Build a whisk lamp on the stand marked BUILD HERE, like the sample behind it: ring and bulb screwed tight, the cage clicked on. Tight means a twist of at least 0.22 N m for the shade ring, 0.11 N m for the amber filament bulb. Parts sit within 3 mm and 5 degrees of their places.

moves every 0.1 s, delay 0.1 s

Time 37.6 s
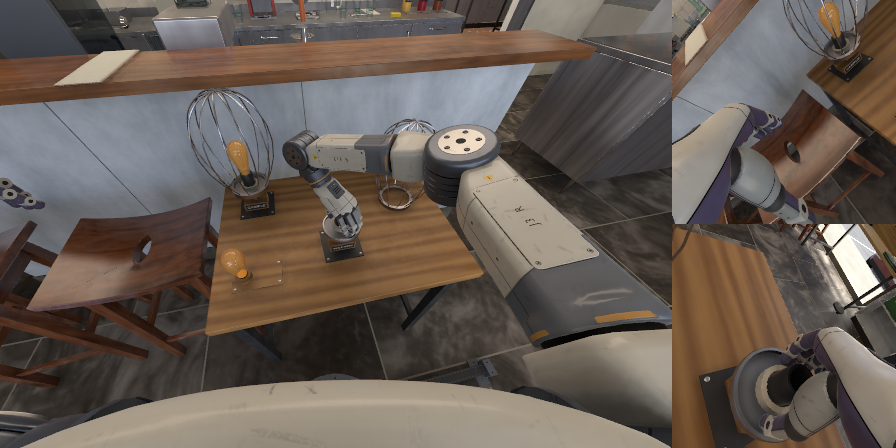C551 R502621351499600499592501460064t515507624i521586625m504586626r488587621l472589609e546550321 L374566298500600500502500400096t515512623i521394624m504394625r487393622l472396602e364581225 E499551

R498500500500443500500
R499500499500444500500
R499500499500444500500e527482499
R500500499500445500500
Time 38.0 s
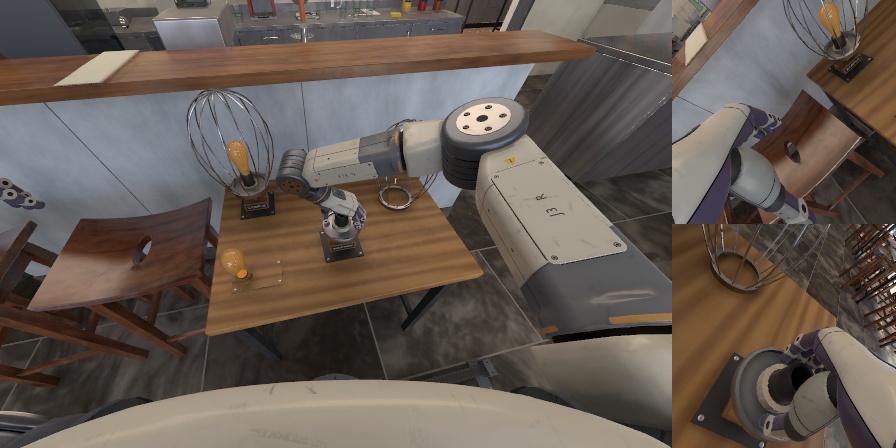C551 R502622351499600499596501529064t515507624i521586625m504586626r488587621l472589609e551543321 L374566298500600500503500400096t515512623i521394624m504394625r487393622l472396602e364581225 E499551

R499500499500445500500
R499499499500445500500
R499500498500444500500
R500500498500444500500
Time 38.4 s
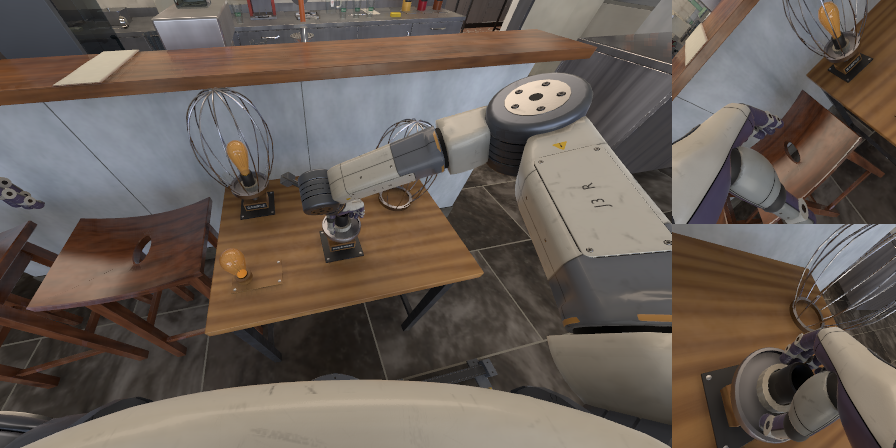C551 R501621350501600499538501592064t515507624i521586625m504586626r488587621l472589609e568535319 L374566298500600500503500400096t515512623i521394624m504394625r487393622l472396602e363581225 E499551

R501500499500444501500
R501500499500445501500
R502500500500446501500e533489486
R501500500500452501500e523491489
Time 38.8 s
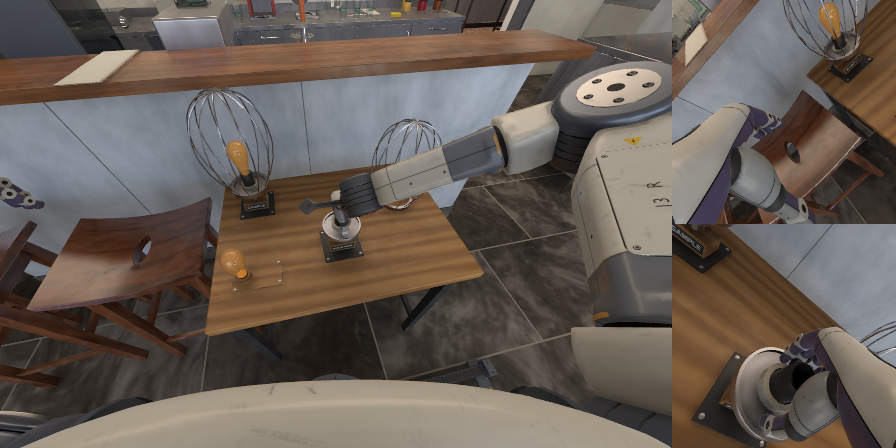C551 R501621349501600500461501592064t515507624i521586625m504586626r488587621l472589609e584531314 L374566298500600500503500400096t515512623i521394624m504394625r487393622l472396602e363581225 E499551

R501499501499459501500e512489492
R500499501500474501500
R500499503500489501500
hold
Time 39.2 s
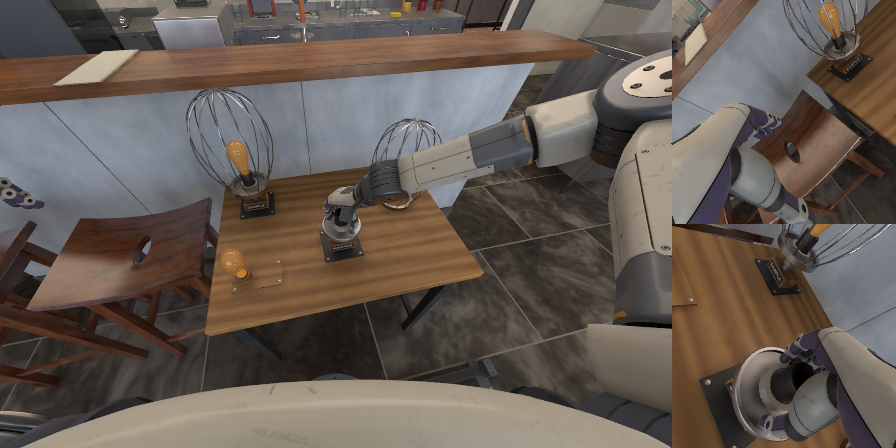C551 R502621349501600500423501564064t515507624i521586625m504586626r488587621l472589609e587528312 L374565298500600500502500400096t515512623i521394624m504394625r487393622l472396602e363581225 E499551

hold
hold
Rt500510500i500491500m500490499r500490500l500492500
R500500501500501500500t500513500i500488500m500488499r500488500l500490500e506507500
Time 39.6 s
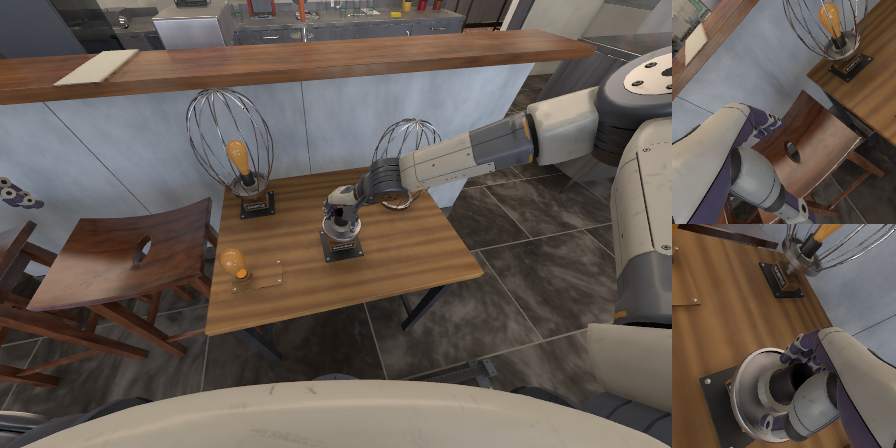C551 R502621349501600500422501563061t515509624i521585625m504585626r488585622l472587610e587528312 L374565298500600500503500400096t515512623i521394624m504394625r487393622l472396602e363581225 E499551

R500500500500502500500t500512500i500488500m500488500r500488500l500490499e508511500
R501500500500505500500t500502500i500499500m500499500r500496500e508513500
R501501499500517500500t501511499i500496499m500498499
R500501500500531500500t502520497i500492499m500496498
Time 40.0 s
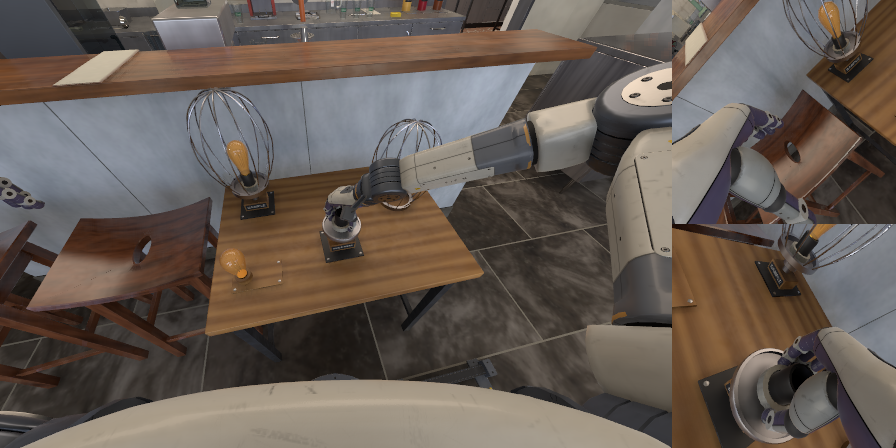C551 R502621349501600500425501567051t515514625i521579626m504580626r488574622l472577609e589531312 L374566298500600500503500400096t515512623i521394624m504394625r487393622l472396602e363581225 E499551

R499500501500544500500t502522496i499488498m500493498r500501500
R499500502500552500500t502522496i499485498m500490498r500499500l500499500
R499500502500556500500r500498500l500498500e462509515
R499500502500558499500
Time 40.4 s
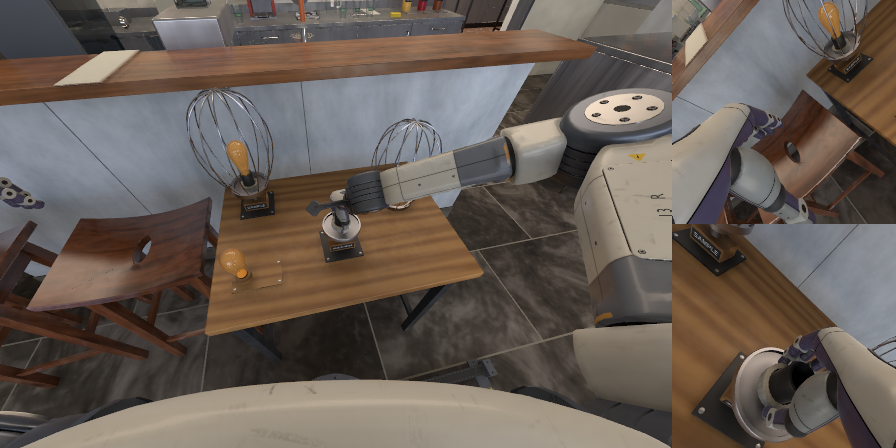C551 R501621349500600499479501598048t515516624i521579625m504580625r488575622l472577609e585539315 L374565298500600500503500400096t515512623i521394624m504394625r487393622l472396602e363581225 E499551

R500500502500558499500t501522495
R501500502500558499500
R501500501500557499500e456510507
R502500501500557499500
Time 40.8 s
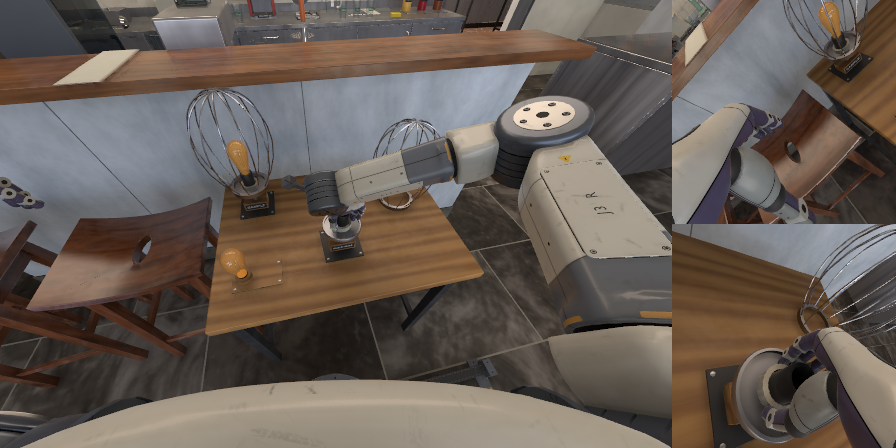C551 R501621350499600499564501577048t515515624i521579625m504579625r488573622l472575609e563544321 L374565298500600499503499400096t515512623i521394624m504394625r487393622l472396602e363581225 E499551

R502500501500557499500
R502500501499556499500e466505500
R503500500500556500500e469498499
R502499500500557500500
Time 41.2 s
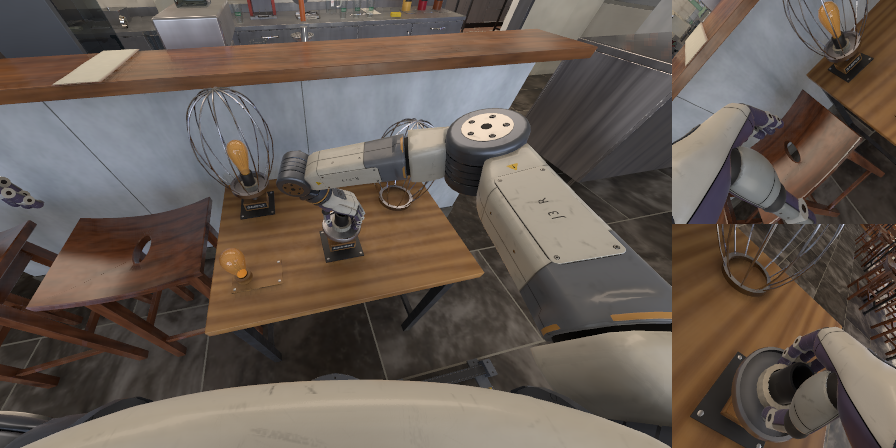C551 R502621351499600499600501508048t515515624i521578625m503579625r488573622l472575609e549547321 L374565298500600499503500400096t515512623i521394624m504394625r487393622l472396602e363581225 E499551

R502499500500557500500
R502500499500556500500
R502500498500556500500e499513500
R502500498500557500500e507507500
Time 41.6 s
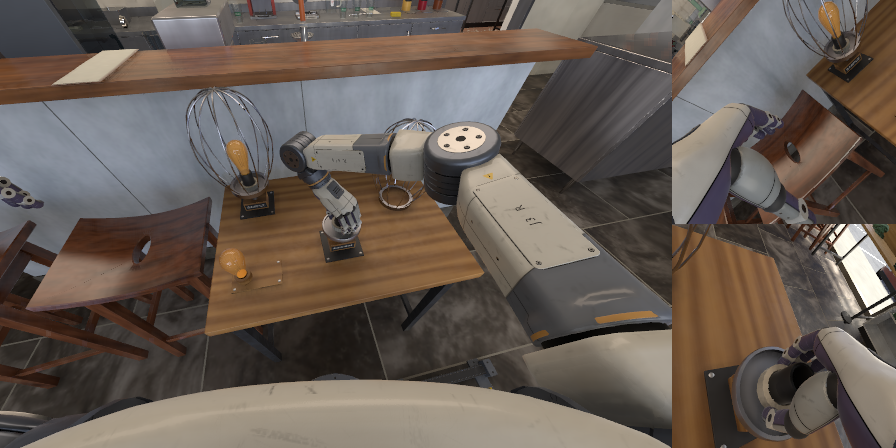C551 R503621351499600500575500433048t515515624i521578625m503578625r488573622l472575609e545553321 L374565298500600499503499400096t515512623i521394624m504394625r487393622l472396602e363581225 E499551

R502500498500556500500
R502500498500556500500
R501500498500556501500
R501500498501557501500
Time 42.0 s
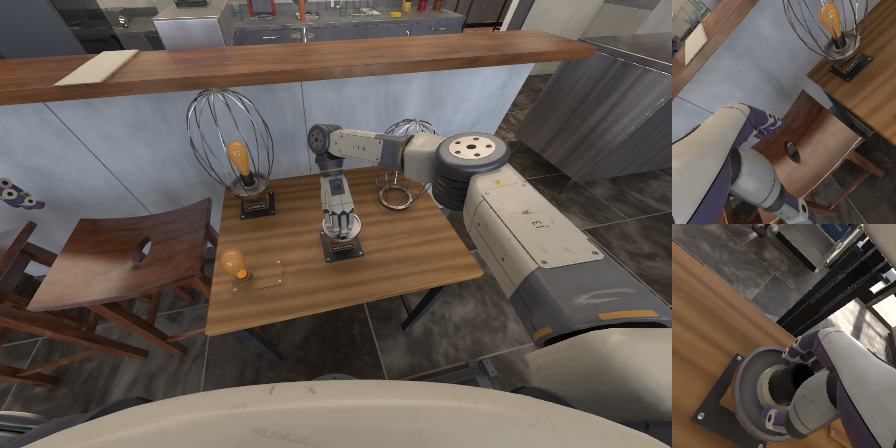C551 R503622350500600500515500401048t515515624i521578625m503578625r488573622l472575609e550556321 L374566298500600500503500400096t515512623i521394624m504394625r487393622l472396602e364581225 E499551

R500500498501557500500
R500500498500555500500
R499500499500551501500
R500500499501544501500
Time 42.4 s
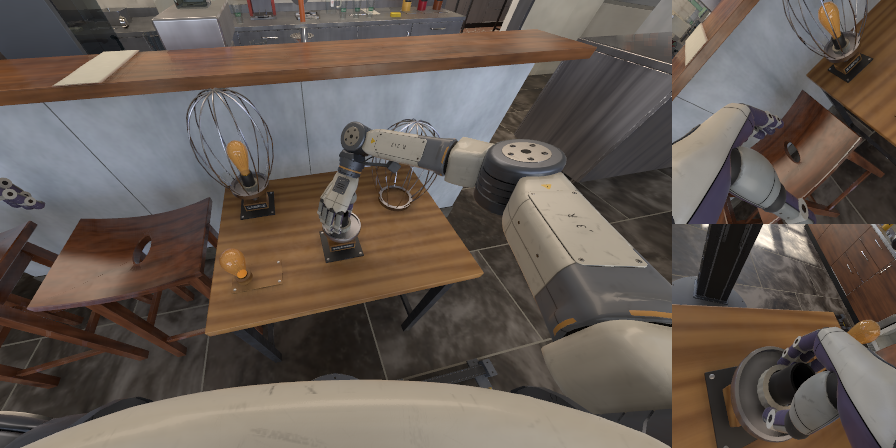C551 R503622350501600500434500425048t514515624i521578625m503579625r488573622l472575609e575558319 L374566298500600500503500400096t515512623i521394624m504394625r487393622l472396602e363581225 E499551

R500500499501527501500
hold
hold
hold
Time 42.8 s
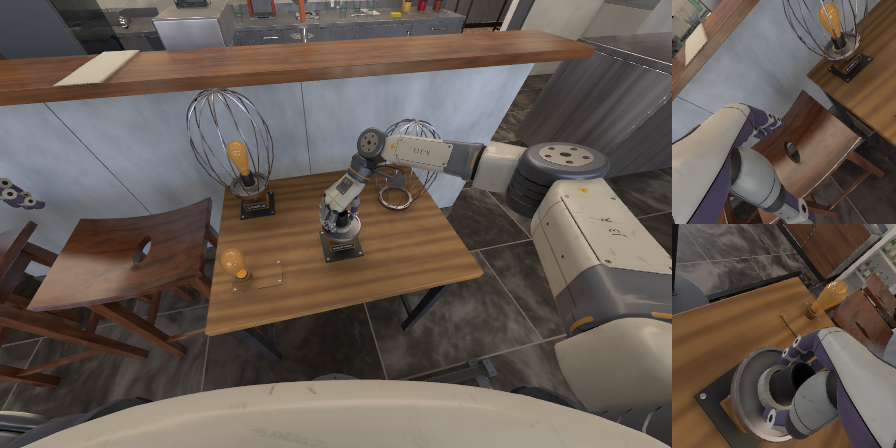C551 R503622349500600500418500442048t514515624i521578625m503579625r488573622l472575609e582557317 L374566298500600500503500400096t515512623i521394624m504394625r487393622l472396602e363581225 E499551

hold
R500499500501501500500t501512498i499494499m501496499
R500499500501500500500t499500500i500499500m500499500
R500500500500491500500t500498500i500502500m500502500r500502500l500502500
R500500500500478500500t500496500i500504500m500504500r500505500l500505500
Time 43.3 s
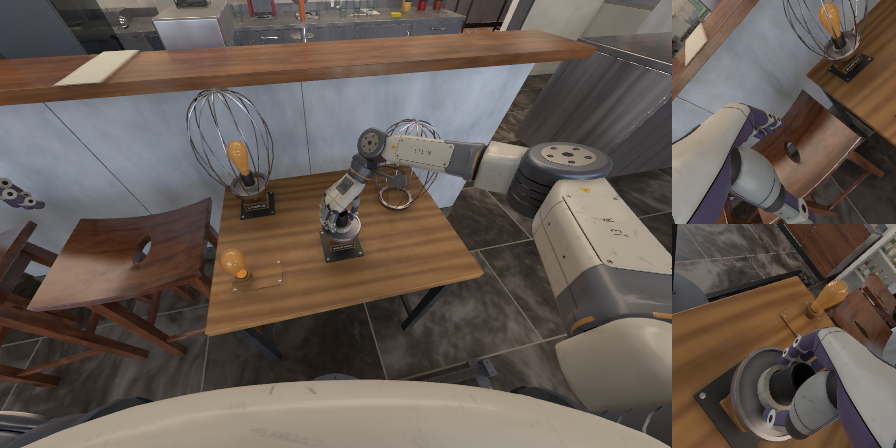C551 R503622349500600501418501443050t514515624i521579625m504580625r488573622l472575609e582557317 L374566298500600500503500400096t515512623i521394624m504394625r487393622l472396602e363581225 E499551

R500500501500463500500t501492500i500508500m500508500r500513500l500513500
R500500501500452500500m500508500r500512500l501510501
R499500501500447500500t501496500i500504500m500503500l501505500
R499500501500444499500l500502500
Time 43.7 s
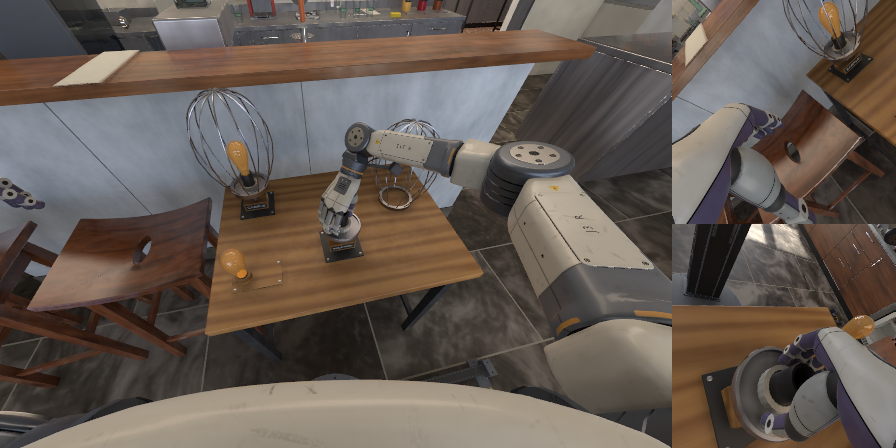C551 R503622350499600501461500408065t514507624i521587626m503588625r488585622l472588609e565558321 L374566298500600499503499400096t515512623i521394624m504394625r487393622l472396602e363581225 E499551

R500500501500444499500m501498500
R500500501501445499500t500501500
R500499501501445499500
R499499501500445499500
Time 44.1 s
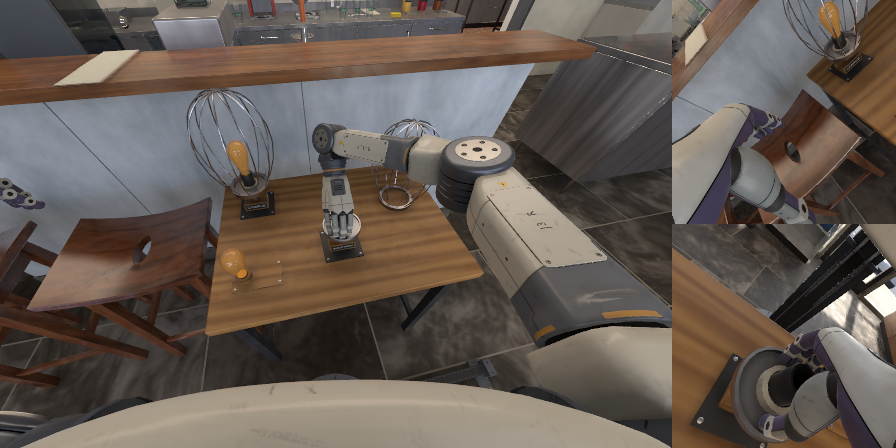C551 R503622350498600500536501407065t515507624i521587626m504586625r488587622l472589609e549556321 L374566298500600499503499400096t515512623i521394624m504394625r487393622l472396602e364581225 E499551

R499500501500444499500
R499500502500444499500
R498500501501444500500
R498499500500445500500
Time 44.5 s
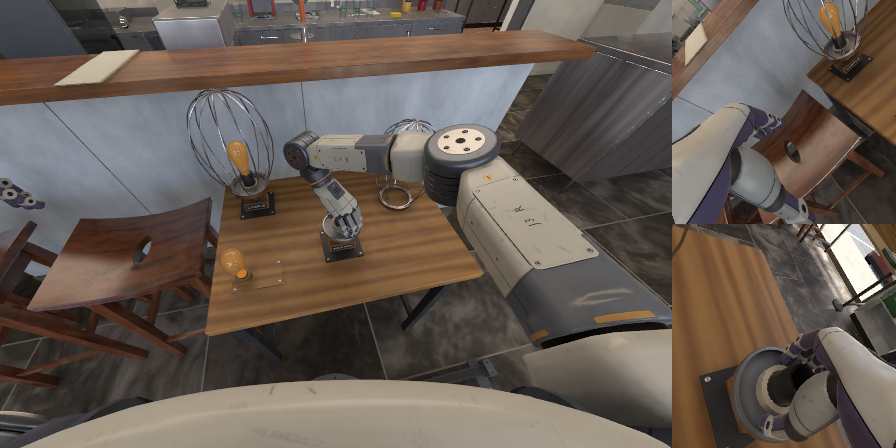C551 R503622351499600500587501450064t515507624i521587626m504586625r488587622l472589609e545552321 L374566298500600499503499400096t515512623i521394624m504394625r487393622l472396602e364581225 E499551

R499499500500445500500e512475500
R499500500500446499500
R499500499500445500500
R499500499500445500500
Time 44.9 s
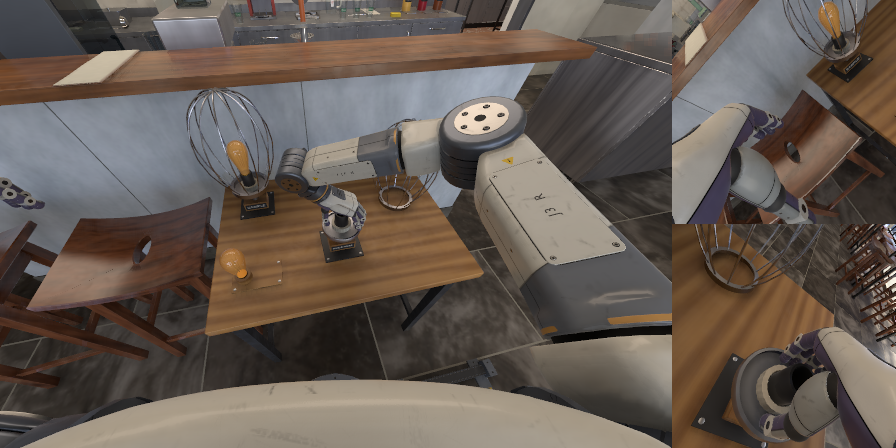C551 R502622351500600499594500535064t515507624i521587626m504586625r488587622l472589609e552541321 L374566298500600500502500400096t515512623i521394624m504394625r487393622l472396602e363581225 E499551

R500500499500446500500
R500500498500445500500e540491496
R500500498500445500500e549497494
R500499498500445501500
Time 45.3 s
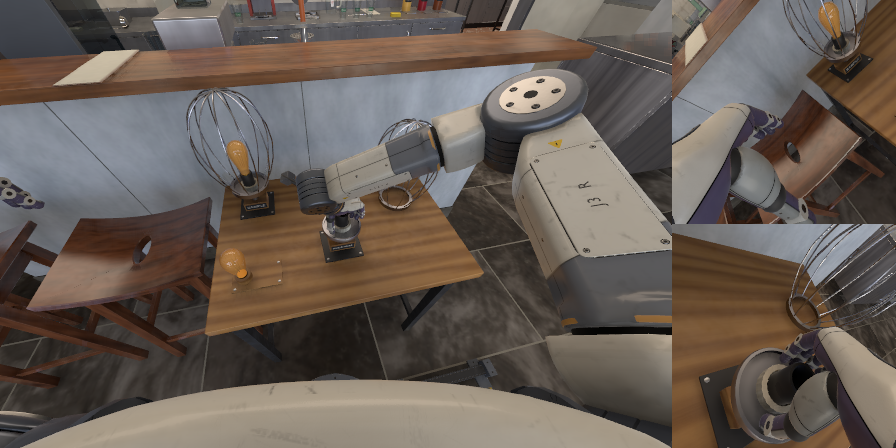C551 R502622350501600499551500586064t515507624i521587626m504586625r488587622l472589609e562536320 L374566298500600500503500400096t515512623i521394624m504394625r487393622l472396602e363581225 E499551

R500499499500446501500
R501499499500446501500
R501501499500445500500
R501501500499447500500e524485488
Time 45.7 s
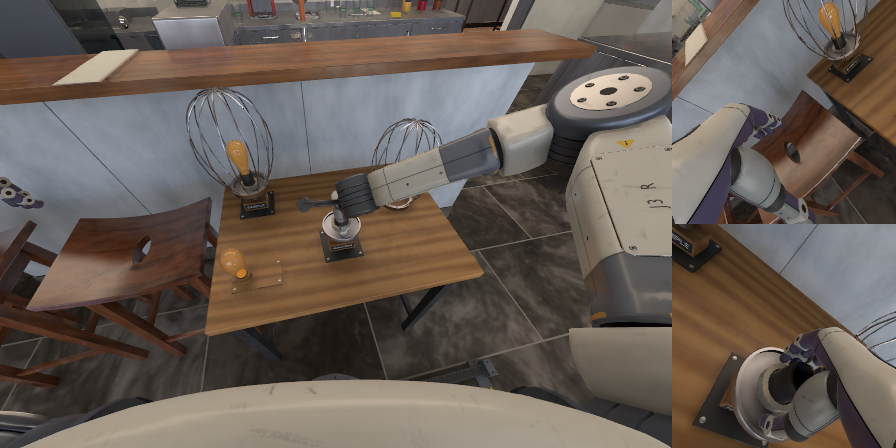C551 R501621349501600500477501597064t515507624i521587626m504586625r488587622l472589609e581534316 L374565298500600500502500400096t515512623i521394624m504394625r487393622l472396602e363581225 E499551

R501500500499457501500
R500498502500467502500e495476495
R500499501500475501500
R500499502500483501500
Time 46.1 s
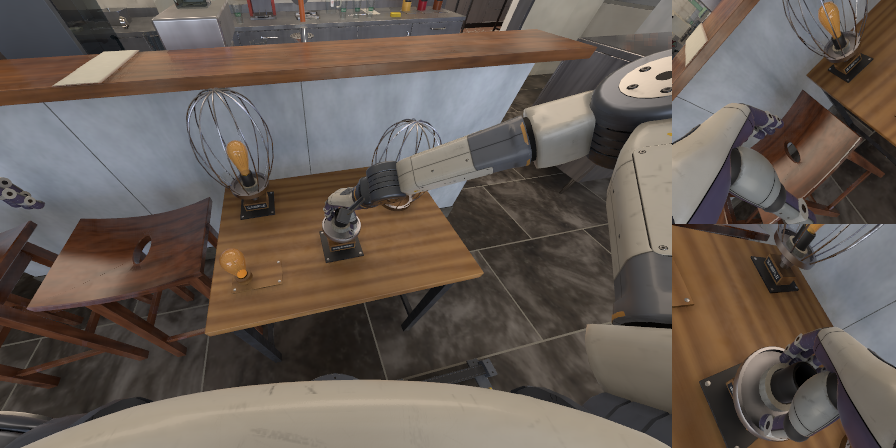C551 R502622348501600500421501561064t515507624i521587626m504586625r488587622l472589609e583524312 L374566298500600500503500400096t515512623i521394624m504394625r487393622l472396602e363581225 E499551

R500499502
hold
R500500501500500500500
hold
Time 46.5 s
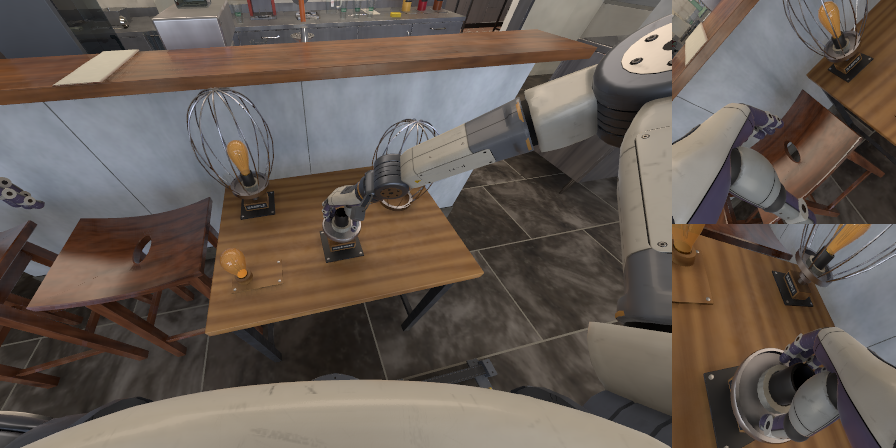C551 R502621349500600500415500553064t515507624i521587626m504586625r488587622l472589609e582521312 L374566298500600500503500400096t515512623i521394624m504394625r487393622l472396602e364581225 E499551

R500500500
hold
Rt500511500i500491500m500490500r500490500l500491500
R500500500500501500500t500513500i500489500m500488500r500488500l500489500
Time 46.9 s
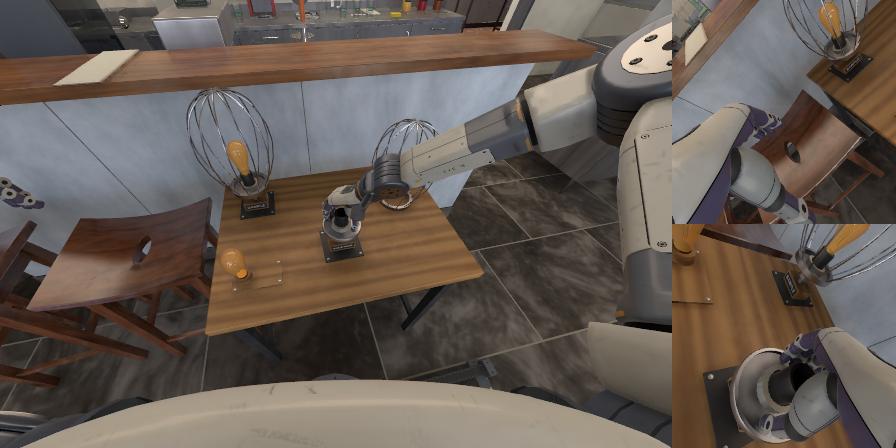C551 R502621349501600500415500553064t515507624i521587626m504586625r488587622l472589609e581521312 L374566298500600500503500400096t515512623i521394624m504394625r487393622l472396602e363581225 E499551

R500500500500502500500t500512500i500489500m500488500r500488500l500490499e508507500
R500500500500502500500t501500500i500500499m500499500r500496500l500497499e511510500
R501501499500506500500t501510499i500497499m500498499e513518501
R501501499500518499500t502519497i499493499m500496498e519528501
